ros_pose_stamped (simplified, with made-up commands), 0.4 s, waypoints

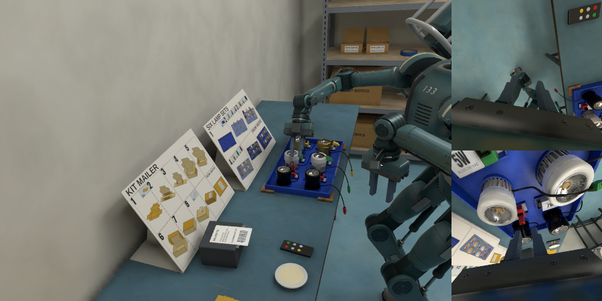R 530 -53 899, 15 56 -82, -94 34 6, 21. L 310 335 979, 0 0 -100, 70 -71 0, 39. Base. Camera 576 1215 1605, 16 -87 -47, -99 -13 -10
right_pose: {position: {x: 0.5299, y: -0.0531, z: 0.8985}, orientation: {x: -0.540, y: 0.785, z: 0.196, w: 0.232}}
right_gripper: {position: 0.0207}
left_pose: {position: {x: 0.3101, y: 0.3349, z: 0.9792}, orientation: {x: -0.925, y: -0.380, z: 0.000, w: 0.001}}
left_gripper: {position: 0.0390}
base: {forward: 0.0000, left: 0.0000, turn_left: 0.000}

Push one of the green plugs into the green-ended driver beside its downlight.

right_pose: {position: {x: 0.5090, y: -0.0578, z: 0.9234}, orientation: {x: -0.436, y: 0.862, z: 0.198, w: 0.169}}
left_pose: {position: {x: 0.3102, y: 0.3347, z: 0.9792}, orientation: {x: -0.925, y: -0.380, z: 0.000, w: 0.001}}
base: {forward: 0.0000, left: 0.0001, turn_left: 0.000}
